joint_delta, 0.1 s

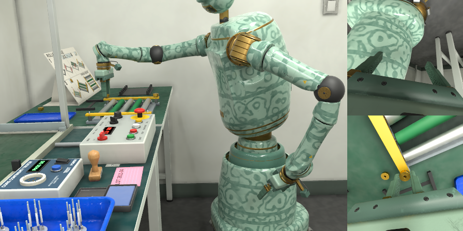R joints 94 29 -64 63 114 -126 -84, 670 -256 824, 1 0 -100, 38 93 0, 26. L joints -49 43 -19 96 141 -21 30, 28 258 485, 23 -59 -78, 93 37 -1, 110. Torso joints 167. Base. Camera 546 1545 1165, -11 -96 -25, -99 12 -4

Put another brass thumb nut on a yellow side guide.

R518504461498513526760491 L500501500500500501500500 B500500500
